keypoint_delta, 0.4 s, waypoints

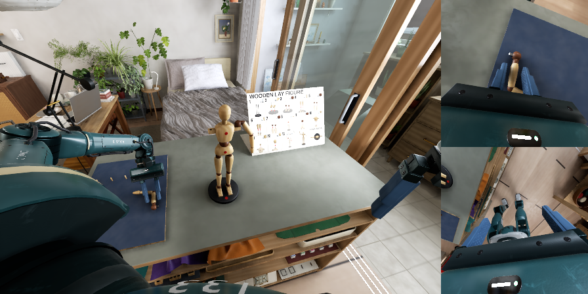R 268 208 99, 0 100 0, 85 0 -52, 110. L -251 543 382, 20 77 -61, -95 0 -31, 31. Base. Head 31 38. Camera 571, 0 62 78, 100 0 0

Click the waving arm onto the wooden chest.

L500500500529500510470499491 B500500500
